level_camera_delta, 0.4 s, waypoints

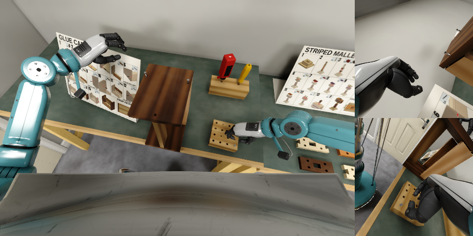R 239 596 215, 0 100 -1, -93 1 37, 9, tips 18 30 106, 18 64 108, 7 43 74. L -194 354 437, 42 65 63, -62 72 -32, 21, tips 15 -29 124, 21 -64 126, 4 -65 125. Base. Head 0 62. Camera 1479, 0 88 47, 100 0 0

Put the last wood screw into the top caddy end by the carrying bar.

R501504500500500500501t500500500i500499500m500500500 L500500500500500500501t500501500i500500500m500500500 B500500500
